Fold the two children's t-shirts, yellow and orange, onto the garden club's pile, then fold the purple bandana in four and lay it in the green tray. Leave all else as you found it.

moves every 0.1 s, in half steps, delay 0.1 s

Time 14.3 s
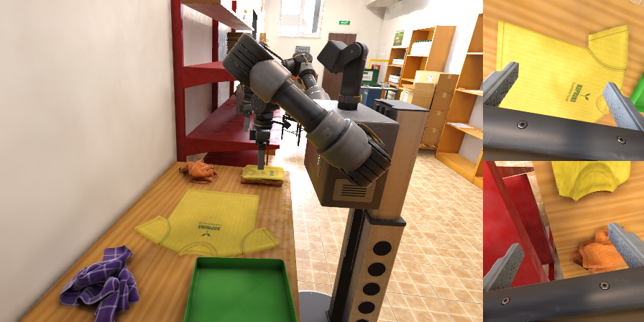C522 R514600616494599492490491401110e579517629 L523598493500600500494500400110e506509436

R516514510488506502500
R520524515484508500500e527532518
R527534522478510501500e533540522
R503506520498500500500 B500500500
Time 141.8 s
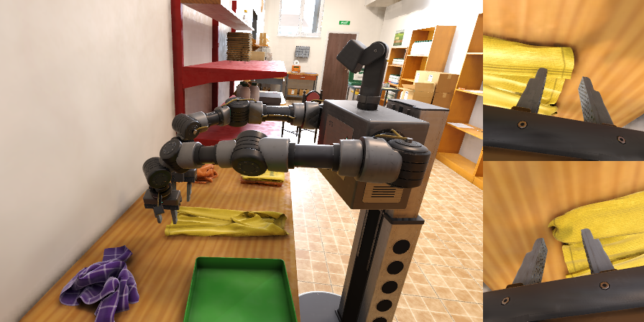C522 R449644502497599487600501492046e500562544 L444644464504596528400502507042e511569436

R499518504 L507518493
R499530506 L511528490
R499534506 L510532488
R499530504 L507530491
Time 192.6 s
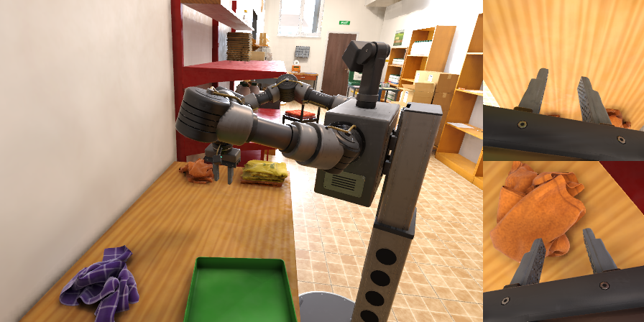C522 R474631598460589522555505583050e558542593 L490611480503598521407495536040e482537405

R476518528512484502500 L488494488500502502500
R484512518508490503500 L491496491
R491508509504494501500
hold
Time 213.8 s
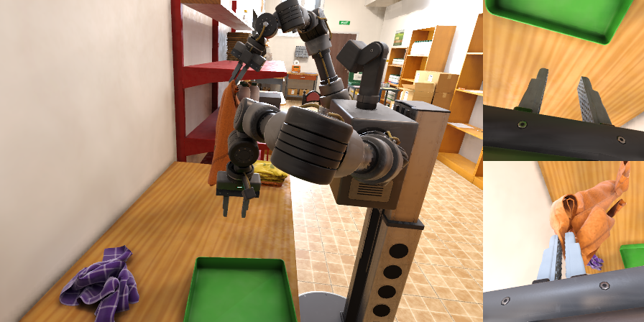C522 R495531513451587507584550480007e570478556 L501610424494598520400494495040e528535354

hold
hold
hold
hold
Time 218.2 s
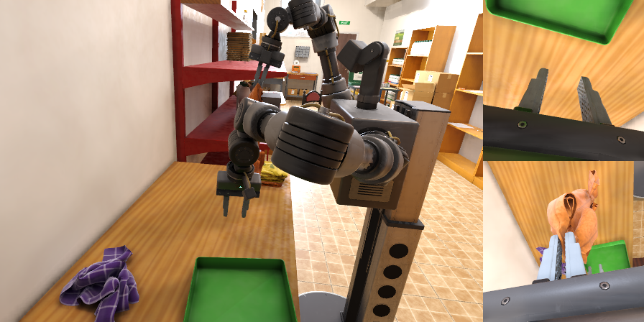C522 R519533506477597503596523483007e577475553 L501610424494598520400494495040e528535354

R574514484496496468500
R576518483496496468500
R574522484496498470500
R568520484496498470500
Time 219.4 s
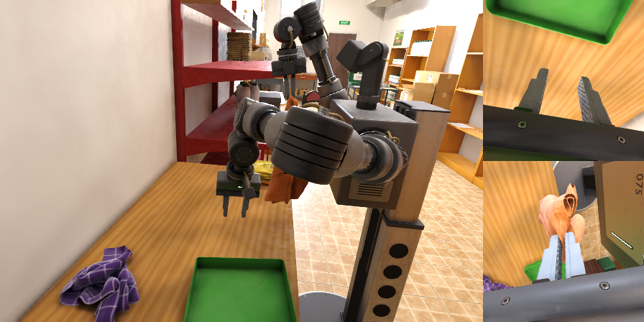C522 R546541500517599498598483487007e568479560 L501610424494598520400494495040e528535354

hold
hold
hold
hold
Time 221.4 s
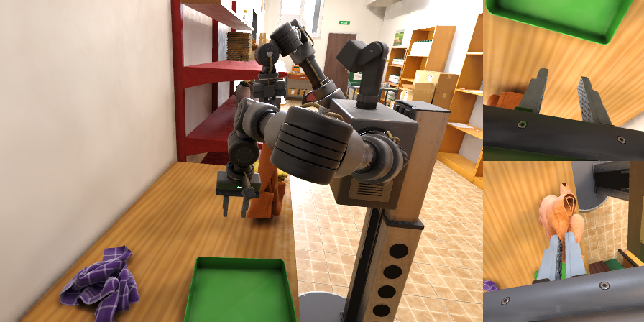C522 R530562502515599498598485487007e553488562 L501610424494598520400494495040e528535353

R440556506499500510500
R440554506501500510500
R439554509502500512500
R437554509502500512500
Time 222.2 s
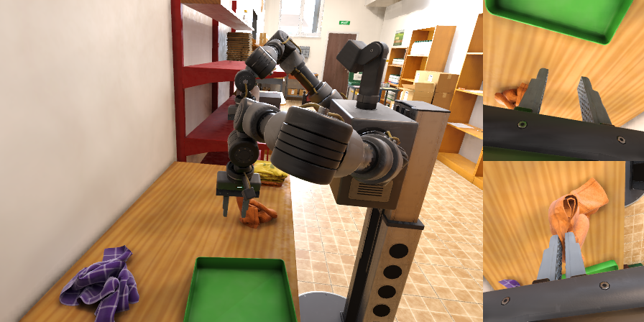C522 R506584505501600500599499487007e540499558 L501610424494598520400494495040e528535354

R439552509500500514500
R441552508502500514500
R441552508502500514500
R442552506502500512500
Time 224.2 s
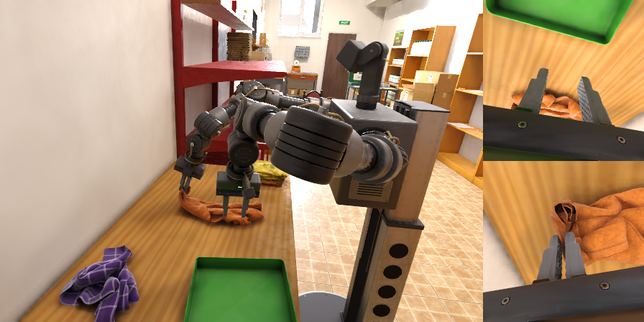C522 R447639512468595504594532487007e515547544 L501610424494598520400494495040e528535354

R438544507502500512500e492578475
R447540507501500510500e496572470
R457532508501500508500e500560470
R468524504501500506500
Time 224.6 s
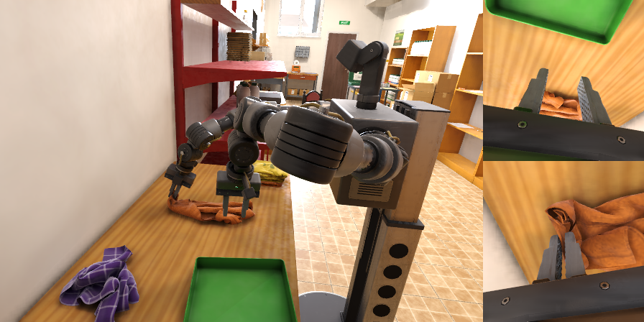C522 R436647513462592505592538488007e514561538 L501610424494598520400494495040e528535354

R478514501
R490508501501500504500
R496502501
hold
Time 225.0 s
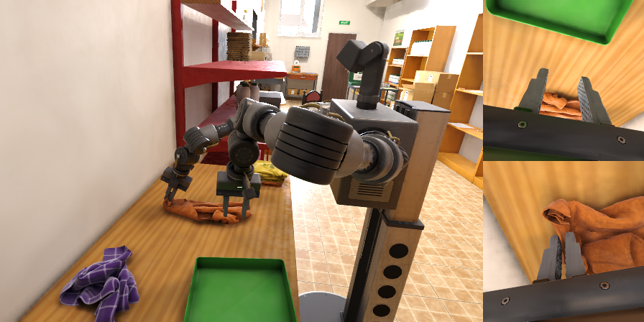C522 R432650514460591506591541488007e515568533 L501610424494598520400494495040e528535354

hold
hold
R500500498500500500527
hold
hold
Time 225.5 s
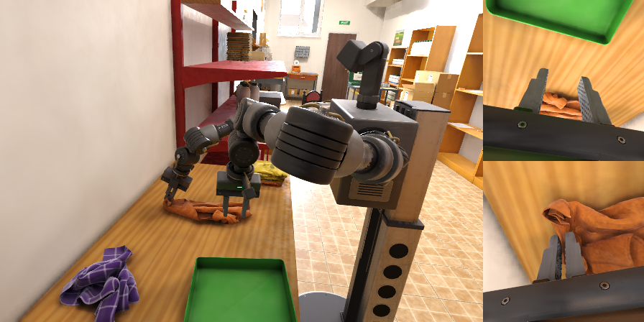C522 R432650514460591505591541488007e515568533 L501610424494598520400494495040e528535354

hold
hold
hold
hold
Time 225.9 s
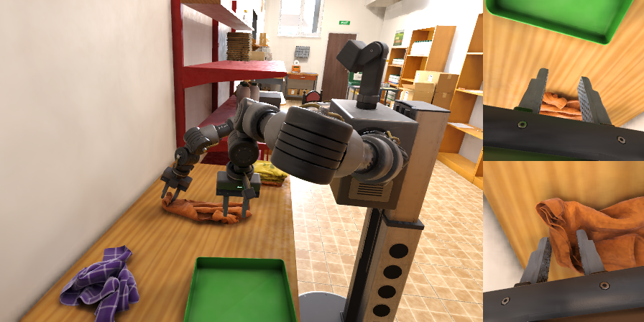C522 R432650513460591505591541488034e515568533 L501610424494598520400494495040e528535354

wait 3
R502494502
R506484499500500498500 L500500502
R514464500499500496500 L501502506500502500500
R524442501499500494500 L499504510498504500500
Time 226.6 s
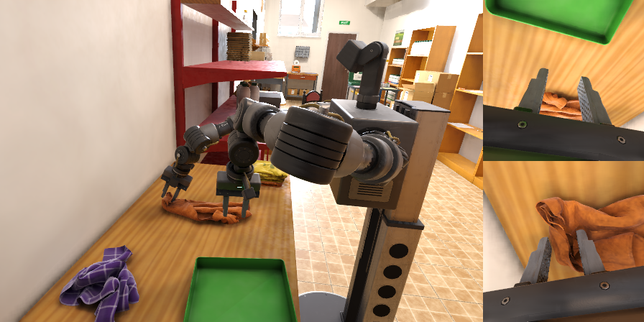C522 R433648513460592505591540488034e514567534 L501610424494598520400494495040e528535354

R539430505499500490500 L500508514498504500500
R560430508498500486500 L499510522496504501500
R573442516498500484500 L497512525496504499500
R580450525498500484500 L498510527496504499500
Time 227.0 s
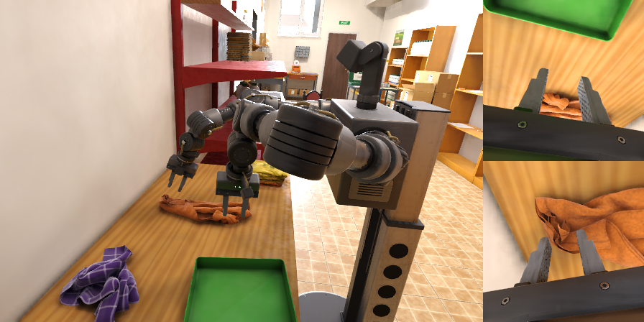C522 R442636514466594505593534488034e514554542 L501612427494598519400494498040e525535356

R583460533498500484506 L495510525496504499500
R586466536498500482500 L495508525496504499500
R588472538498500482500e518458572 L495508523496504499500
R587476542498500484500e520464574 L495508521496504499500
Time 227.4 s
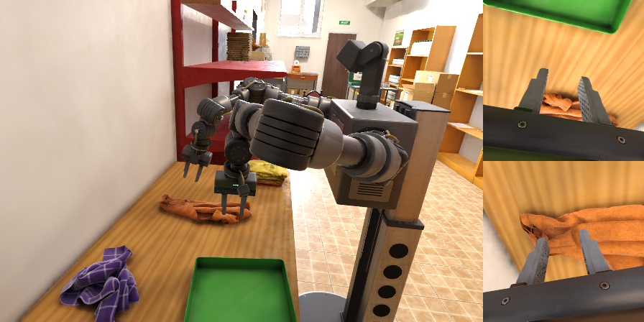C522 R458628520476597503596524487040e516544557 L500614432496599516400496501040e520534363

R587480544498500484500e524464571 L493510521496502499500
R587484546498500484500e528462567 L493512521495502497500
R588488548498500484500e529464563 L493512521
R585492547498500484500e527480565 L495510519495502497500
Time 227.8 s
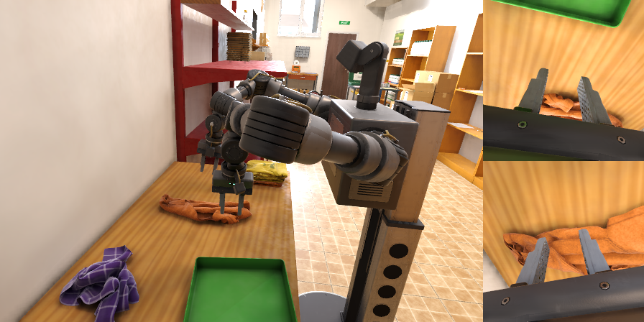C522 R474624529485599502598515487040e521537571 L498616436498599513400498503040e516534369

R585494547498500484500e527488565 L495510519
R588494548498500484500 L495510521496502499500
R583494547498500486500 L495508519496502499500
R575496542498500488500 L494506515496502499500
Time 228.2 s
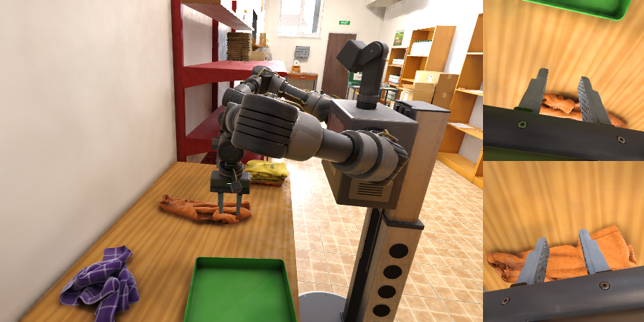C522 R491622538494600500599506487040e526533584 L497618440500599511400499504040e512534375

R559498532501500490500 L495504511498500498500
R542500524501500492500e520486526 L497504508498500498500
R526500513 L497502505
hold
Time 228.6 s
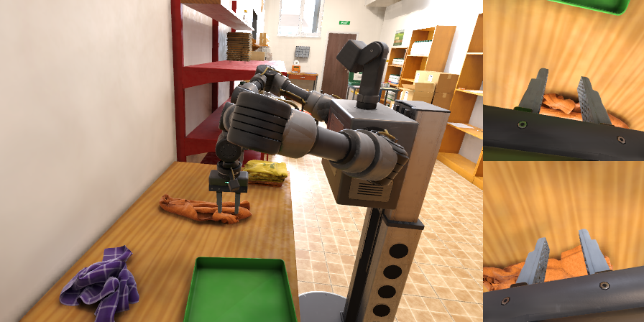C522 R501622544499600500599501487040e531532593 L496619442501600509400501505040e510534379

R504500501
hold
hold
B505500500
B517500500
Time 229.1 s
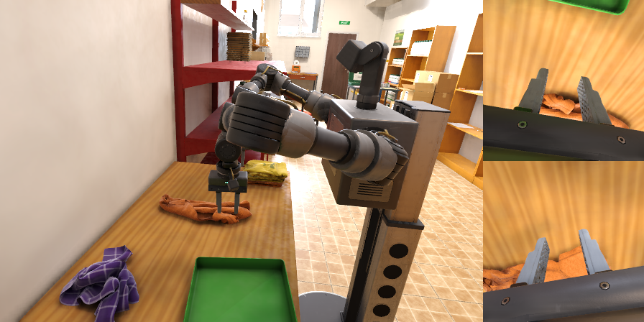C522 R502622544500600500599500487040e532531593 L496619442501600509400501505040e510534379

B531500500
B540500500
B537500500
B525500500
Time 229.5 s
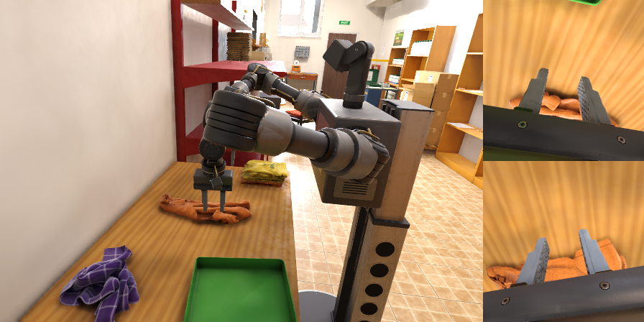C522 R488622546500600500599500487040e521531595 L482619444501600509400501505040e499534381

hold
hold
hold
hold
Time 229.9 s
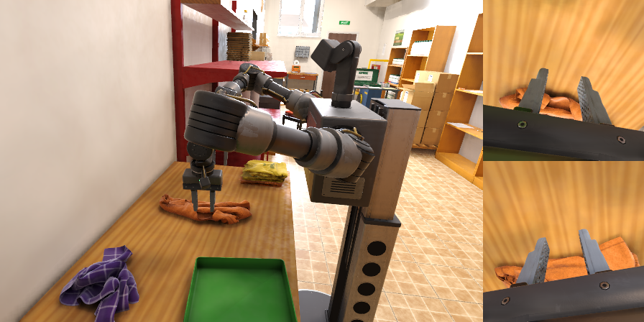C522 R485622547500600500599500487040e515531596 L479619445501600509400501505040e492534382

hold
R488508502
hold
hold
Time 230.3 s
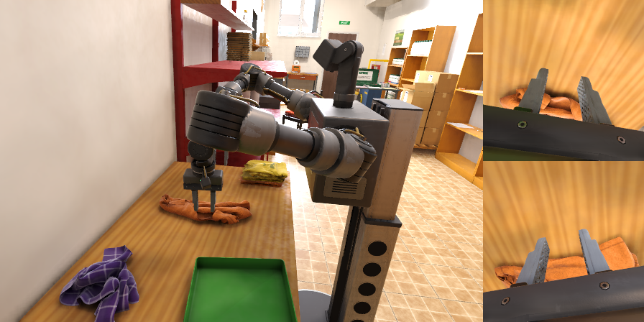C522 R484622547500600500599500487040e515531596 L478620445501600508400501505040e493534382

hold
hold
hold
R500504498500496500500 L501504504500506500500
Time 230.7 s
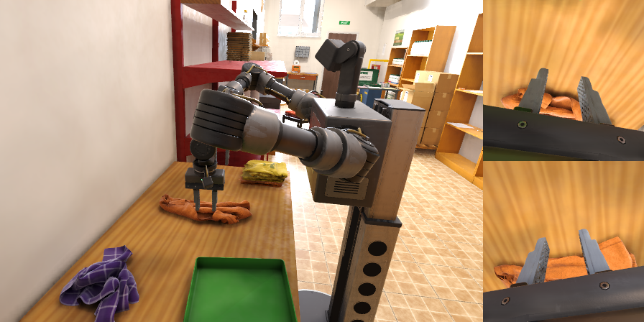C522 R485622547500600500599500487040e515531596 L479619445501600509400501505040e493534382

R507504495500488500500 L505504509500512502500
R515506490498480500500 L510504517500522502500
R516508488498472500500 L513506522502528502500
R516512484498466500500 L516510526502534502500
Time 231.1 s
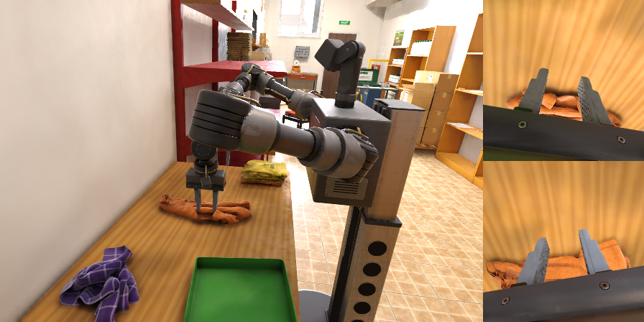C522 R486623545500600499600500496040e514531595 L480620447501600509401500515040e492534383

R518512481498464500500 L516514528503538504500
R519512479498464500500 L516514530503540504500
R521512479496462501500 L518512530503540504500
R519512479496462501500 L518510530501538504500
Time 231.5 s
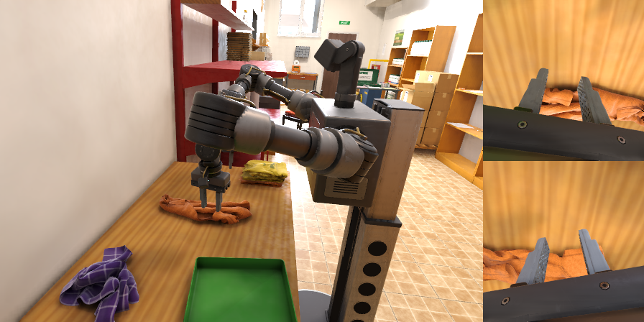C522 R490625542500600498598501521040e514532595 L483623453502599510408497540040e490536387

R520512481498462502500 L517510532501538504500
R520510481498462502500e495498491 L517512532503540504500e490500532
R522510481498462502500e495500491 L517512532503540504500
R520510481496464503500e497500492 L518512530503540504500
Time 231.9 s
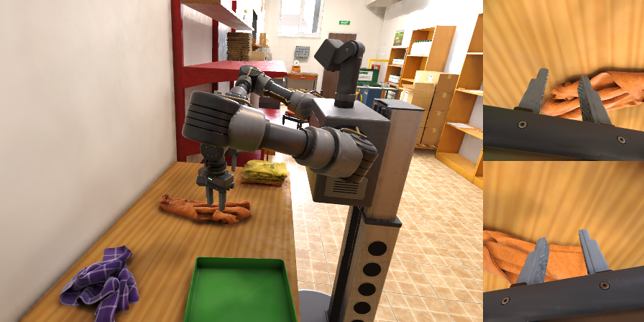C522 R494627538499600496589502545040e513533594 L486625459502599510422495563040e487536393

R520512481498464502500e493508493 L518512528503538504500
R520512481498464500500e493508491 L518512530503538504500
R521514479498462500500e491510491 L518512530503540504500
R519514479496462503500e493506491 L518514530503540506500
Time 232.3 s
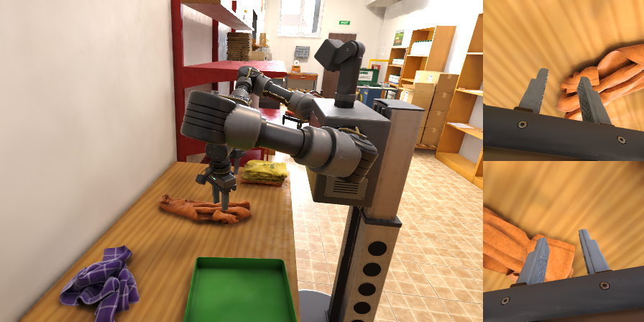C522 R497630534499600495575504566040e511534592 L490627465502599511441492581040e485537399

R520512481496462503500 L518514530503540506500
R522512481498462502500 L520514529503540504500
R522512481499462504500 L518514530503540504500
R521512479499464504500 L518512530503538506500
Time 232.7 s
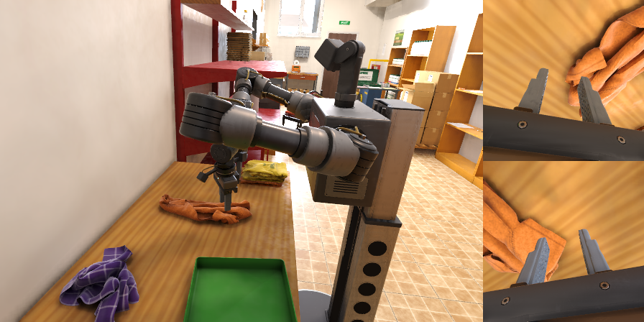C522 R501632530499600493555506583040e510536590 L494630470502599512466489593040e483539405

R519512479496464503500 L516512528503538506500
R520512481496464503500 L518512530501538506500
R520510481499462504500 L518512530501538504500
R518510481499466504500 L516510528503534504500
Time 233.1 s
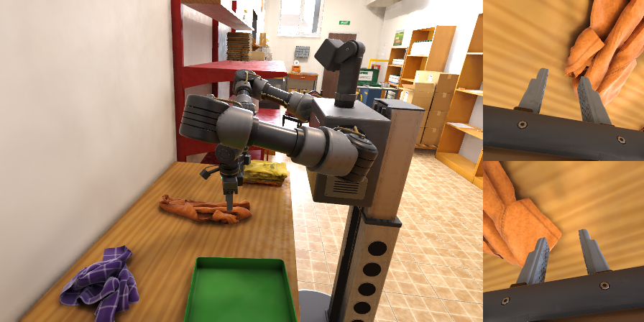C522 R505635526499600491533509594040e508538588 L497633476502599513492487599040e482541411

R514508484498472502500 L513508522503530504500
R510506486498480502500 L510506517503522504500
R507504493498486502500 L508504511500516502500
R506502497
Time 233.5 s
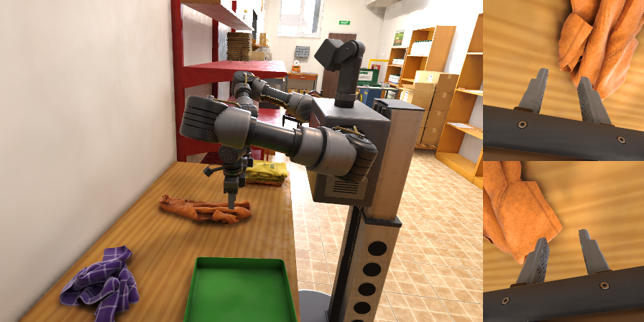C522 R508636523498599490515510598040e506540585 L499634480502599514511486598040e481542417

hold
L500500500
hold
hold
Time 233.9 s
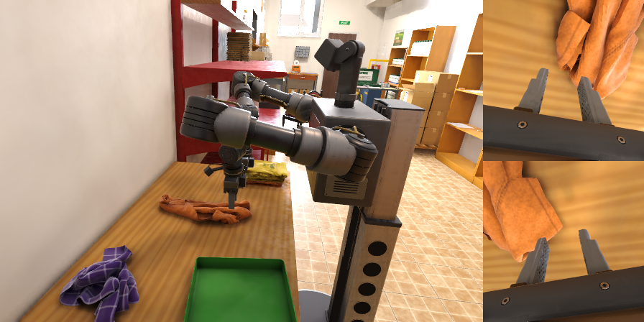C522 R508636523498599489514511598040e506540585 L500634481502599514513486598040e481542418

R495510495 L496510503502500500500
R490520487498500500492 L492522503e498512500
R483536476e485526478 L486542504504500499500
R477546469496500501500 L481554507
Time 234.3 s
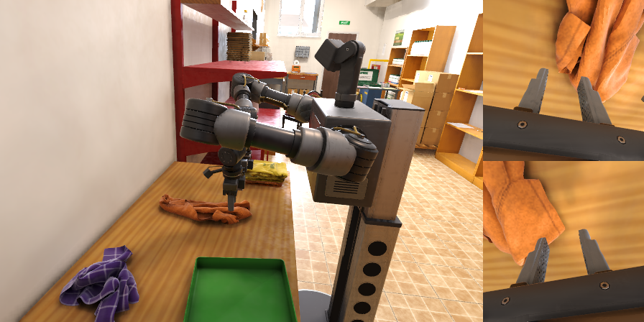C522 R507639522498599489514511598040e505542584 L499637481503599514513485598040e481544417

R475548469496500501500 L481558507504500499500
R480542474496500501500 L483550508504500501500
R488530488 L491534505
R497522496 L498524502
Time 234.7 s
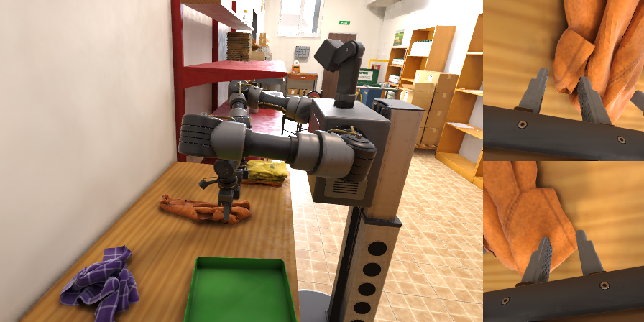C522 R503648516499599487513513598032e502549580 L495648483503599517513483598040e479552417

R502518500 L502516500
R502516500 L502516500
R500516500 L500514500
R500516500 L500516500
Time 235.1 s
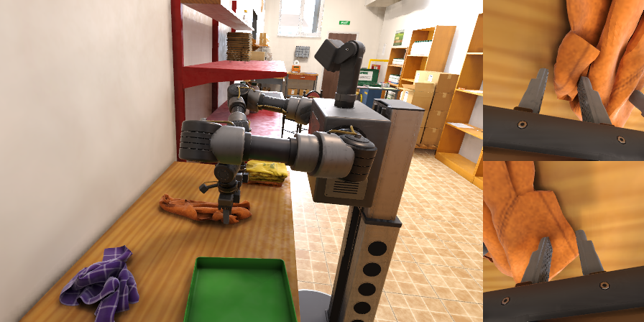C522 R503651516498599486513514598032e501553579 L495651483502599517513483598040e479556418

R502518500 L500514500
R502516500 L500514500
R500514500 L500512500
R500512500 L500510500
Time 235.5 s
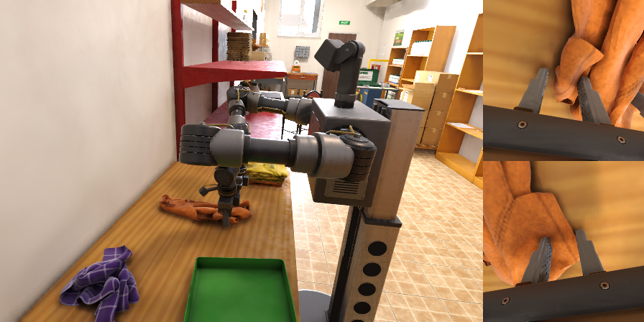C522 R503655516498599486514514598032e501556579 L495654483502598517513483598040e479558418

R500508500 L500506500
hold
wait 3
R500504500500500500492 L500502500500500498494
hold
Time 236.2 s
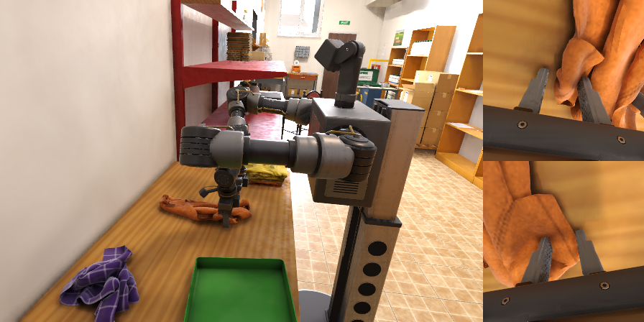C522 R503656516498599486513514598032e501557579 L495655483502598517513483598040e479560418

L500500500500500500500
R500504500500500500503
R500504500500500500496 L500500500500500500493
hold
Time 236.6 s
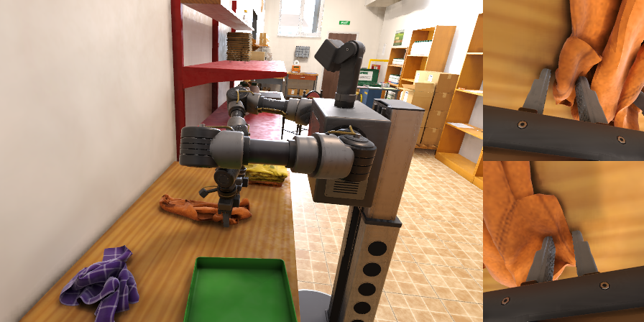C522 R503656516498599487513514598024e501557579 L495655483502598517513482598034e479560418

hold
hold
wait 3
R500502500498500500504
hold
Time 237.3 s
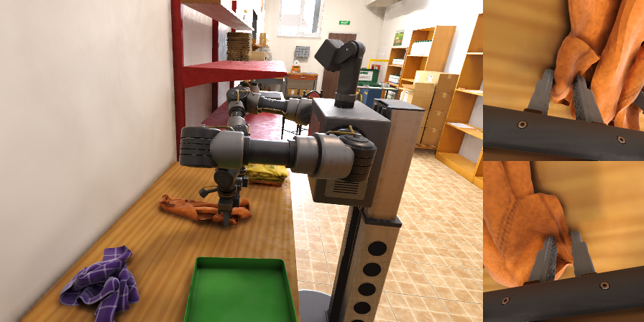C522 R503656516498599487513514598020e501557579 L495655483503598518513482598027e479560418

R500504500500500500500
R500504502502500500497
hold
hold
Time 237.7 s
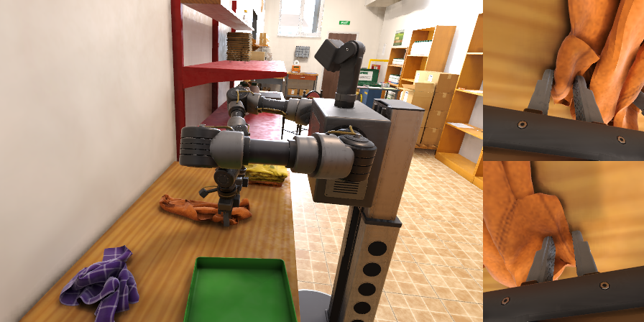C522 R503656516498599486513514598022e501557579 L495655483503598518513482598027e479560418

hold
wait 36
R500502500500500500493 L500500498500500500490
L500500498500500500490
L500502500500500500490
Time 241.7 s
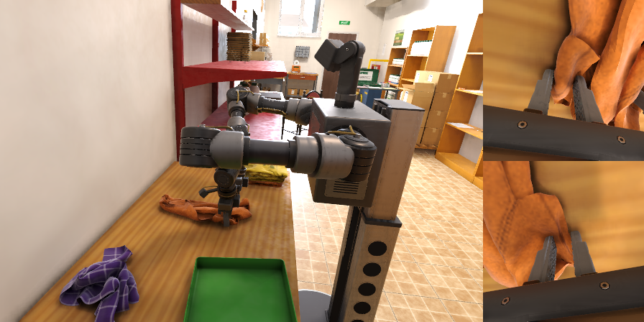C522 R503656516498599487513514598020e501557579 L495655483503598518513482598026e479560418

hold
R500502500 L500500500500500500503
L500500500
R500502500500500500496 L500500500500500500490
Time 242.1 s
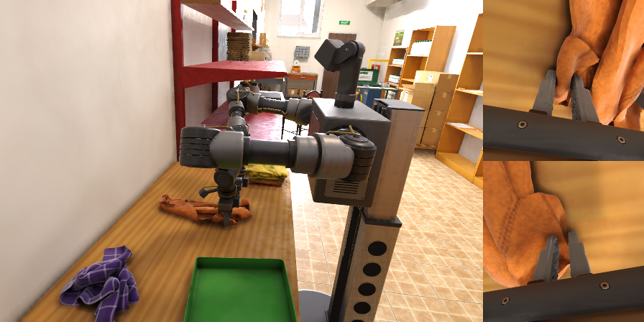C522 R503656516498599487513514598014e501557579 L495655483503598518513482598020e479560417

L500502500500500500490
L500500500500500500490
L500500500500500500503
R500502500500500500496 L500500500498500500497
